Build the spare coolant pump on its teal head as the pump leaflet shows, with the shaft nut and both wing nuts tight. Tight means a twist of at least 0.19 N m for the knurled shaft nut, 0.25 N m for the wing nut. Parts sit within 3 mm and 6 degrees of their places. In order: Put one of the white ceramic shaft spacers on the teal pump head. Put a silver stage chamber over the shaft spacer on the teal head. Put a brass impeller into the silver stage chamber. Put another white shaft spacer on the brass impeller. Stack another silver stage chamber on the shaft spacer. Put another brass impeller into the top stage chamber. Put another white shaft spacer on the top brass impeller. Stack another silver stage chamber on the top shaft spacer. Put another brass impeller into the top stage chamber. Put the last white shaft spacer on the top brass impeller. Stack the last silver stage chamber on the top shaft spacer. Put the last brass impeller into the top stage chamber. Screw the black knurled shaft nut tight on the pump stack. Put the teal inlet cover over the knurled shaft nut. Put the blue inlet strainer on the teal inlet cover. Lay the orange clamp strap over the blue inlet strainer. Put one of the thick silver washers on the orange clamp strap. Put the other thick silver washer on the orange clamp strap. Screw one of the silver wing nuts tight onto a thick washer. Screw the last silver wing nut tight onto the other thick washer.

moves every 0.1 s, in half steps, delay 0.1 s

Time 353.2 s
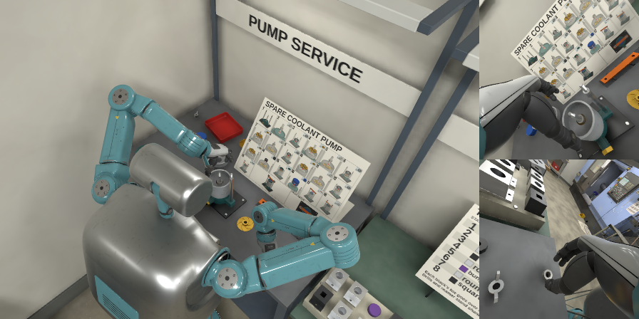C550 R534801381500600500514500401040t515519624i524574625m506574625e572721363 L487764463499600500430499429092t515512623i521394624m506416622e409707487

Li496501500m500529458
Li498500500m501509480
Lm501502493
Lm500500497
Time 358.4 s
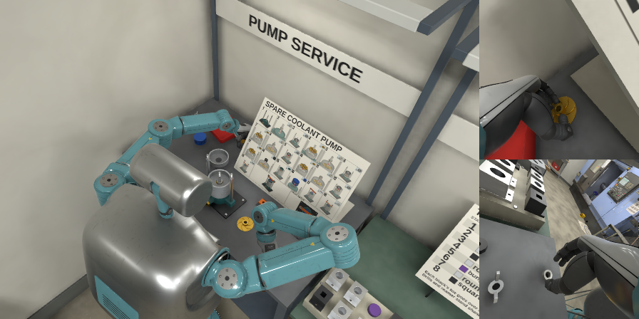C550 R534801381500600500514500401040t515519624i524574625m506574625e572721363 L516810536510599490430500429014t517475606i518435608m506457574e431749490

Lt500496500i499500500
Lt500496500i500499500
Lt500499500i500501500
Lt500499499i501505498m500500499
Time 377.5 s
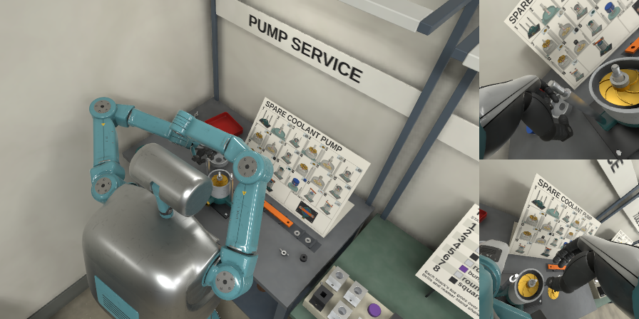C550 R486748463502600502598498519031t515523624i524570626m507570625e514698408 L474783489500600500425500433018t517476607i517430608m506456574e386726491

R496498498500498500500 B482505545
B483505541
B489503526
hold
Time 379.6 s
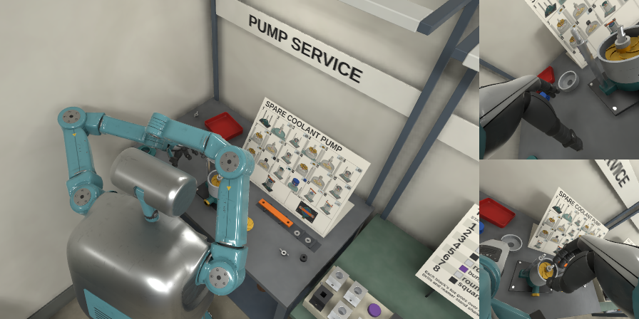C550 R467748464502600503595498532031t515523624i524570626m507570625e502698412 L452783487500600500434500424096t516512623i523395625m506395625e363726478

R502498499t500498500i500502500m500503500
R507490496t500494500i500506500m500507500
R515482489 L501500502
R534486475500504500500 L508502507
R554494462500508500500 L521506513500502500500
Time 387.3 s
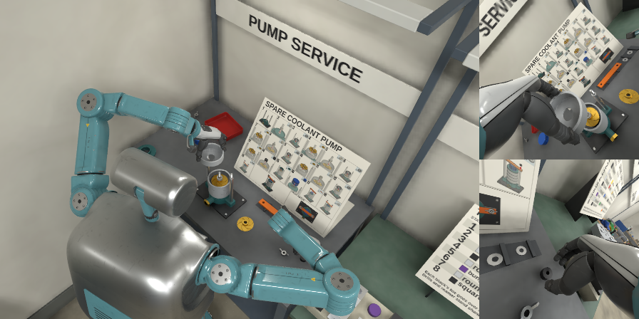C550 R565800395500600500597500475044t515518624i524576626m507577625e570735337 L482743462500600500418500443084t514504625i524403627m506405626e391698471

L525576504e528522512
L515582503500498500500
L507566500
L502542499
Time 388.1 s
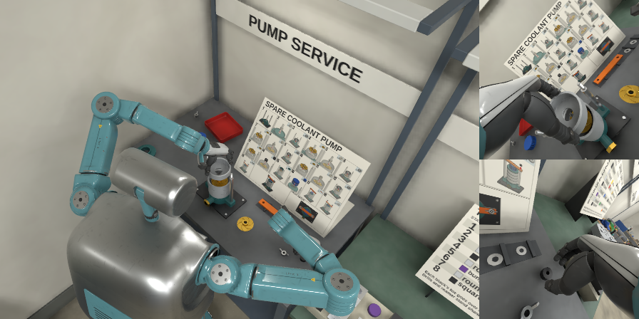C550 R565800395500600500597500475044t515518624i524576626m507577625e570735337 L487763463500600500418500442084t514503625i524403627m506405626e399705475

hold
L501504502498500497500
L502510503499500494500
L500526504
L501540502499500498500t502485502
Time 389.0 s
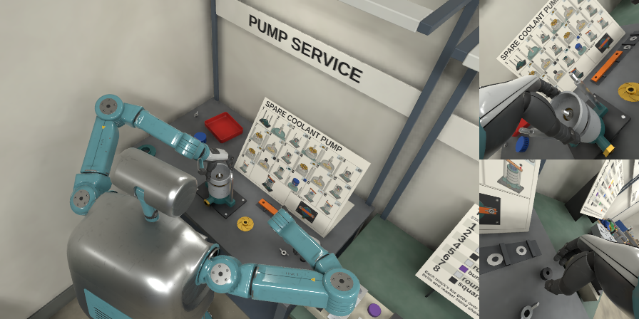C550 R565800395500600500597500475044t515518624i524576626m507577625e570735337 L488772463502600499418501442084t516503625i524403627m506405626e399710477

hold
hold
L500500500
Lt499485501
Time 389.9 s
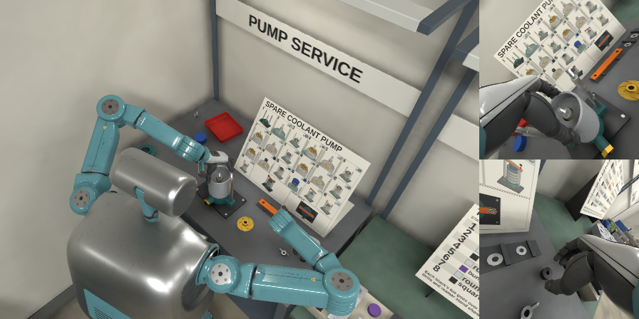C550 R565800395500600500597500475044t515518624i524576626m507577625e570735337 L488775463503600499419501442086t516505624i524403627m506405626e400711477

L500496500500502500500t500501500m500497500
L500486500t500502500m500497500
L499472498t500506499i500494499m500491500
L499456498i500490497
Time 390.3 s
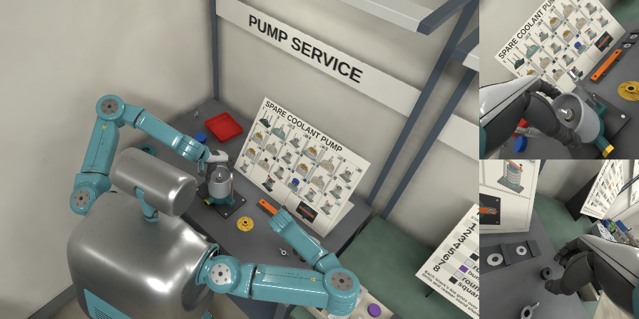C550 R565800395500600500597500475044t515518624i524576626m507577625e570735337 L488773463503600499418501442090t516508624i523404627m506401626e400710477

L500454500m500494499
L501466502
L500480500
L500490500t499500500
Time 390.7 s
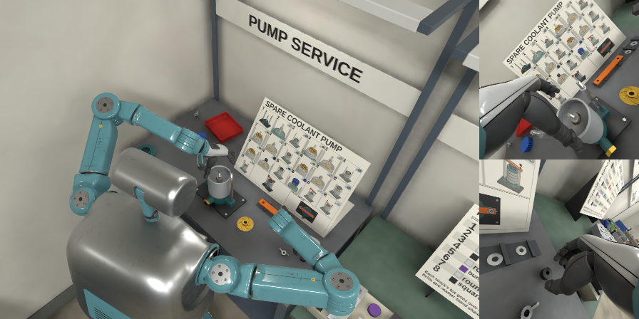C550 R565800395500600500597500475044t515518624i524576626m507577625e570735337 L488765463503600499418501442096t516512623i523394624m506394625e398707476

hold
L500500500
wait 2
Li499500500m500507500
Li496500500m499533495
Li494500500m499555473
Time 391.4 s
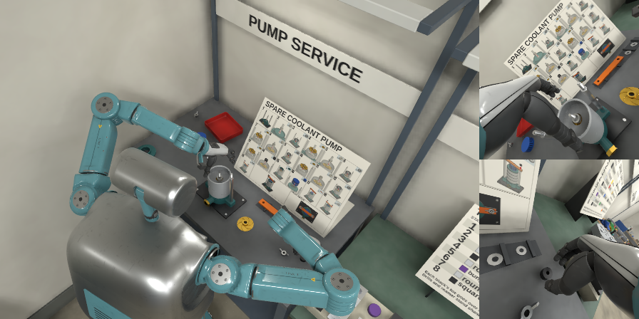C550 R565800395500600500597500475044t515518624i524576626m507577625e570735337 L488764463503600499418501442096t515512623i523394624m506395625e398706476

Li493500500m500550457
Lm501527461
hold
Lm501503492
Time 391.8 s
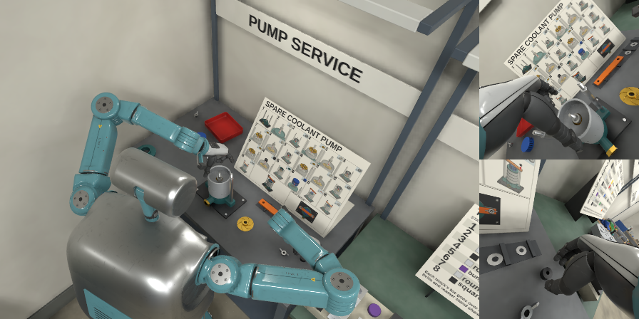C550 R565800395500600500597500475044t515518624i524576626m507577625e570735337 L488764463503600499418501442072t515512623i516395624m506455585e398706476

Lm500500494
hold
hold
hold
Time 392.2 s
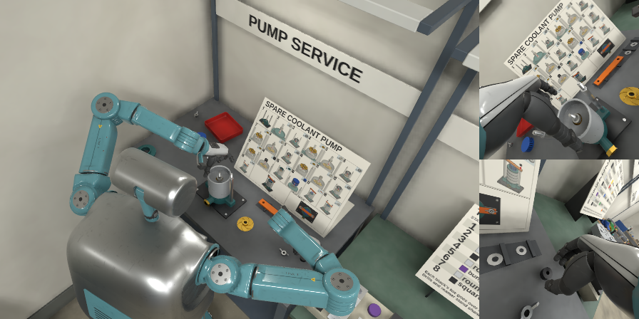C550 R565800395500600500597500475044t515518624i524576626m507577625e570735337 L488764463503600499418501442072t515512623i515394624m506456575e398706476

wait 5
L508492490t500498501i500506502
L519484477t500493502i500513502e521482488
L532474460499502498500t500488501i500517497e536478482
L540468446497502499500t500488501i500512495e545478478
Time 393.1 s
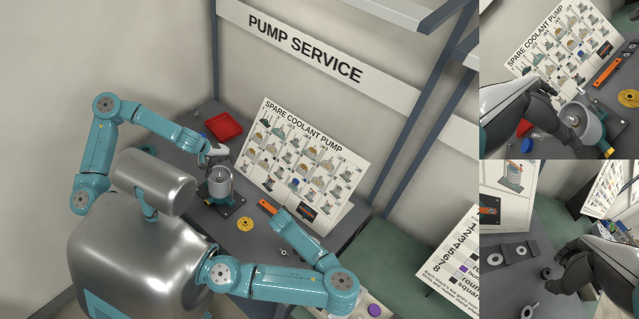C550 R565800395500600500597500475044t515518624i524576626m507577625e570735337 L490762461503600499418501442066t515510624i515401625m506456574e400705475

L545474442496502498500t500490500i500510488e552480474
L546484441496504498500i501510486e552484474
L544496444t500498497i500504492
L541508448497502499500t501495492i501503494
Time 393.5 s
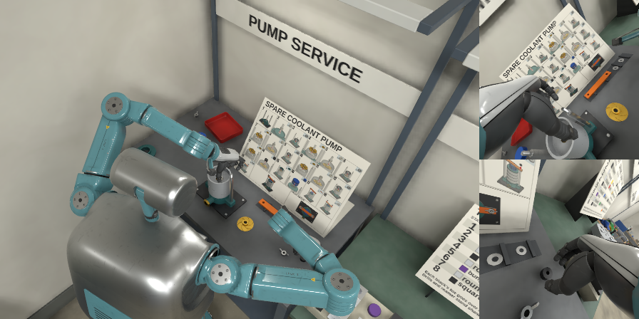C550 R565800395500600500597500475044t515518624i524576626m507577625e570735337 L499757449504600496417501444043t515496625i516420613m506456574e410701469

L537524453496502498500t501490485i500501497
L533536458496502498500t501490485i500500499
L528550465496502498500t500496499i500503499
L524562470496504498500t499503502i500501500e538524494
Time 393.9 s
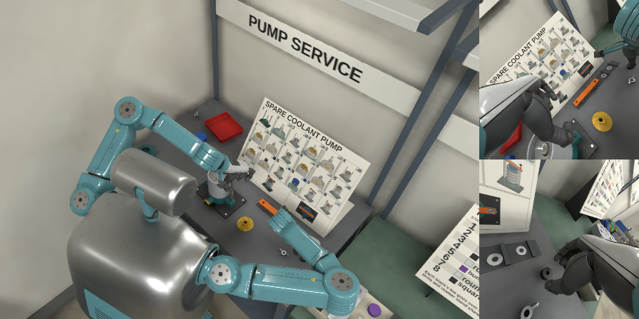C550 R565800395500600500597500475044t515518624i524576626m507577625e570735337 L507762439504600494417501445032t516486611i516422608m506456574e421702466

L520576475t499500498e537530497
L517588478496504498500t499496495i500502499m500500499e537538499
L513596483496504498500t500500496i500499500m500500501e534568515
L509602488496504498500t500501500i500500499e530604527
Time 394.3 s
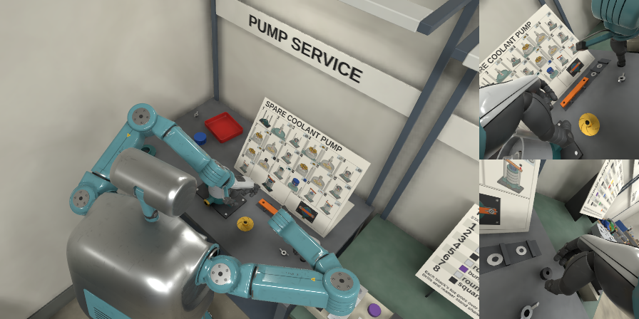C550 R565800395500600500597500475044t515518624i524576626m507577625e570735337 L511777433505599492415500447030t515485610i516424607m506456574e430709465

L505602493496504498500t501499498i500498501m500500501e516628535
L504596495496502498500i500499500e506616526
L502574499
L502548499499500498500t500500499
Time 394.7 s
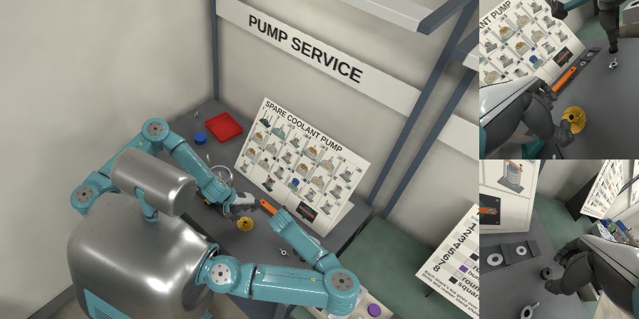C550 R565800395500600500597500475044t515518624i524576626m507577625e570735337 L513798431506599488414500449029t516484608i516423608m506456575e434732470

L500524500
hold
hold
hold
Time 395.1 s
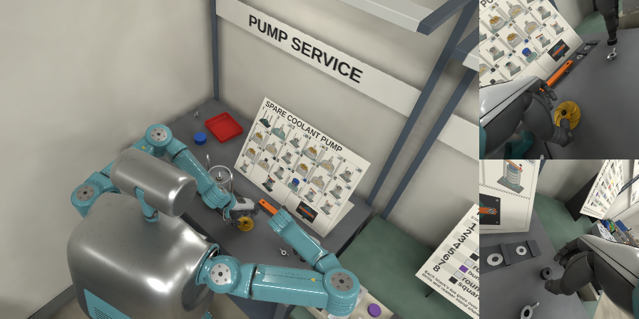C550 R565800395500600500597500475044t515518624i524576626m507577625e570735337 L513805431507599488414500449029t516483607i516423607m506456575e434737471

hold
L500510500t500495499i500505500
L500522500e500528500
L500530500t501495500i501505501e498544501
L498528501i501505500e497538502
L498518501i501505500
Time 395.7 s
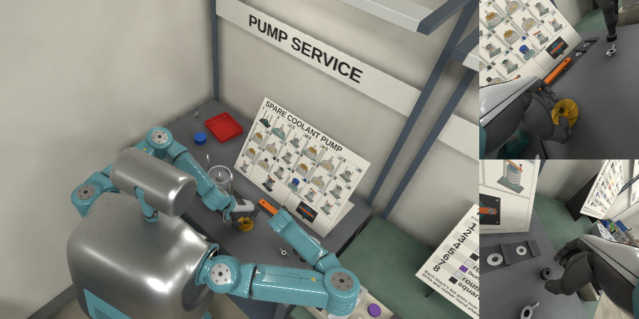C550 R565800395500600500597500475044t515518624i524576626m507577625e570735337 L513809431507599488414500449022t516479606i517428607m506456575e434742471

L500506500t500499500i500505500
Lt500497500i500505500
Lt500496500i500505500
Lt501496500i501505500
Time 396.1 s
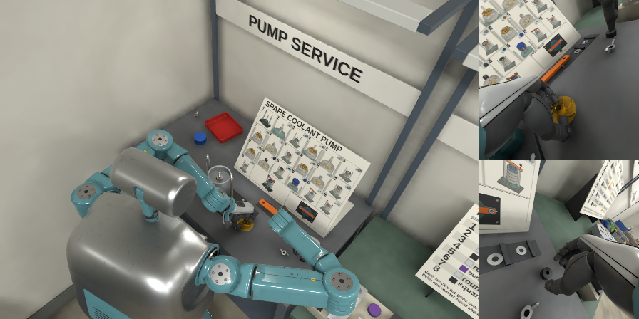C550 R565800395500600500597500475044t515518624i524576626m507577625e570735337 L513811431507599488414500449017t517477606i517434608m506456575e434745471

Lt501496500i501505500
Lt500496500i500499500
Lt500496500
Lt500496500
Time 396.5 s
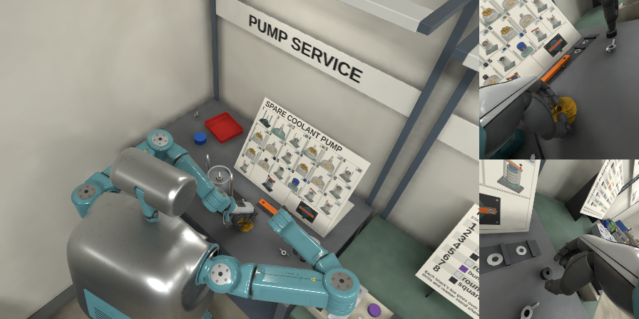C550 R565800395500600500597500475044t515518624i524576626m507577625e570735337 L513811431507599488414500449010t518472606i518438608m506456575e434745471

Lt500501500i500501500
Lt500499499i500505499m500500498
Lt500496498i501508497m500500497
L500498500t501493497i502508496m500500497
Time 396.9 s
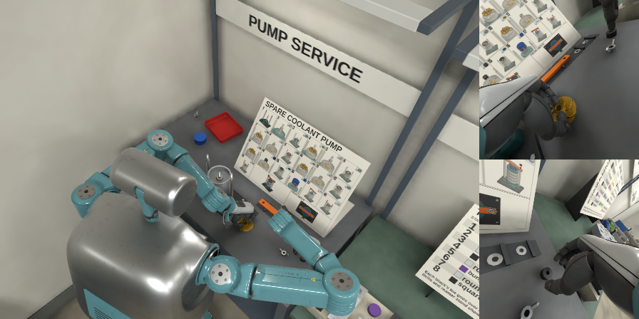C550 R565800395500600500597500475044t515518624i524576626m507577625e570735337 L513811431507599488414500449008t517470606i518437608m506456573e434745471

L500494500m500500497
L500482500t501492497i502509496m500500497
L498466501i501509496m500500497
L485444502m500500497
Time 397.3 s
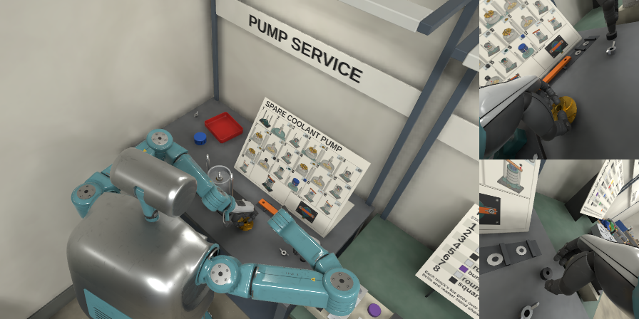C550 R565800395500600500597500475044t515518624i524576626m507577625e570735337 L513808431507599488414500449007t518469606i519438608m506456569e434744471

L468426505m500500497
L453414507500498500500e461440520
L445410509500496500500m500500497e456434516
L441408509e446436518
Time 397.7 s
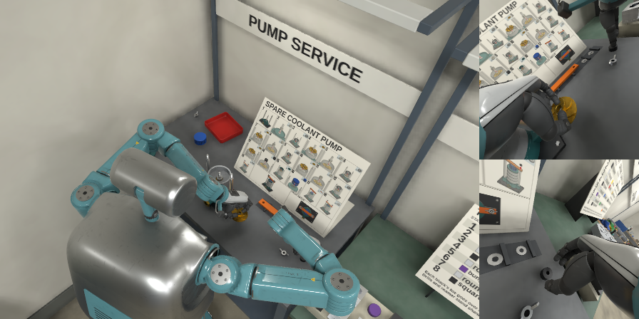C550 R565800395500600500597500475044t515518624i524576626m507577625e570735337 L505792432508599488414501448007t518469606i518438608m506456566e428735474

L439410510499496503500e444442514
L439414515499496503500m500499498e442448511
L443418522501496502500e436450510
L450426529
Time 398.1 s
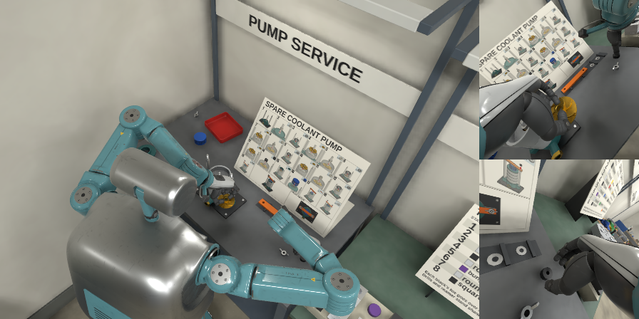C550 R565800395500600500597500475044t515518624i524576626m507577625e570735337 L493774435508599488416500446007t519469606i518438608m506456563e416722477

L459436538498498501500
L474452550498496501500
L486466559
L498484573
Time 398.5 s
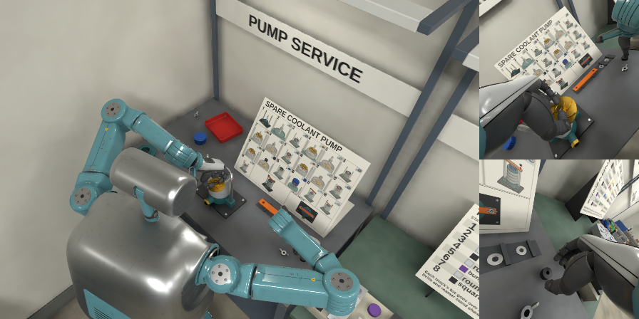C550 R565800395500600500597500475044t515518624i524576626m507577625e570735337 L485762444508599488417500444007t519469606i518438608m506455563e403717479

L509502583500498500500
L510520577500496500500
L510534561e490522506
L507538535
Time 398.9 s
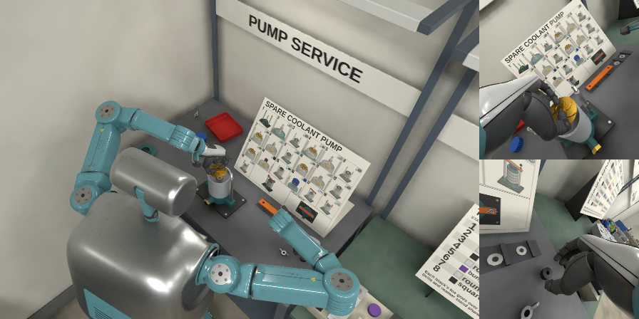C550 R565800395500600500597500475044t515518624i524576626m507577625e570735337 L487763459508599488418500443007t519469606i518438608m506455563e396721482

L503532517
L500520504
hold
hold
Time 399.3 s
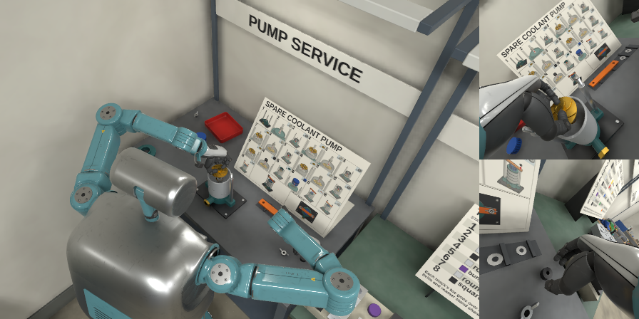C550 R565800395500600500597500475044t515518624i524576626m507577625e570735337 L488769463508599488418500443007t519469606i518438608m506455563e395725483

L500498500500498500500
hold
hold
R499512503t500504500i500496500m500497500 L501502502503500498500
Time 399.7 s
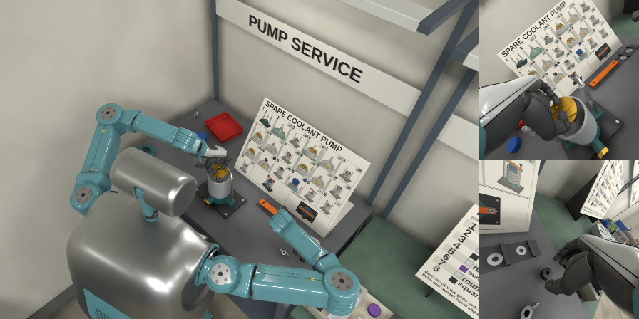C550 R565800395500600500597500475044t515518624i524576626m507577625e570735337 L488769463508599488418500442007t519469606i518438608m506455563e395725483

R498526504t500506500i500494500m500495500 L501506502
R499532503i500494500m500495500 L501512502504500500500t499493497
R501532502t500505500i500494500m500495500e502514508 L501518502
R500520500t500504500i500494500m500495500e500518504 L500522500t499494497i501508496
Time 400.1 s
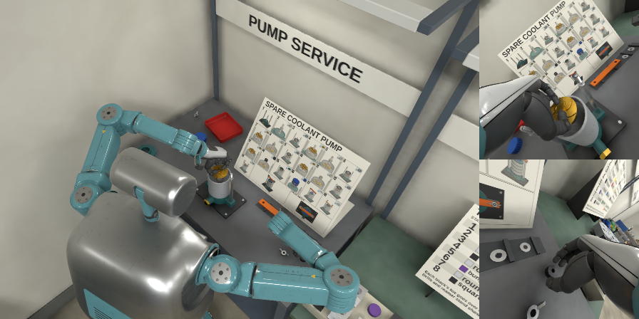C550 R565805395500600500597500475033t515523624i524570626m507572625e570736339 L488771463509599491418502442007t518469606i518438608m506455563e395725483

R500508500t500504500i500494500m500495500e500510500 L500522500
Rt500504500i500494500m500495500 L499518498
Rt500504500i500493500m500495500 L499516498
Rt500505500i500498500m500495500
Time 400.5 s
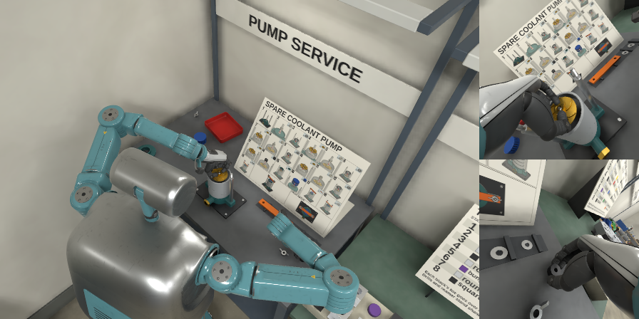C550 R565807395500600500597500475022t515527625i524563626m507565625e570738339 L488775463509599491418502442007t518469606i518438608m506455563e396728483

Rt500499500m500495500
Rt500499500m500495500 L500500500
Rt501505499i499495499m500499499
Rt501512497i499493498m500498498
